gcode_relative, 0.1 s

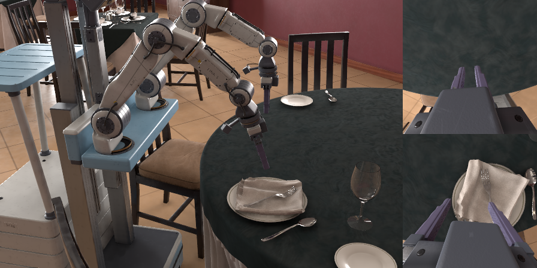R 770 -123 129, 27 12 -96, 32 -95 -3, 80. L 741 216 163, 0 0 -100, 0 -100 0, 20. Camera 914 -1396 839, -24 87 -44, 97 25 -4

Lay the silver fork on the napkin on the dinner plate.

T1 G91 G1 X-2.4 Y14.1 Z2.8 A-0.8 B1.8 C-2.7 S80.0
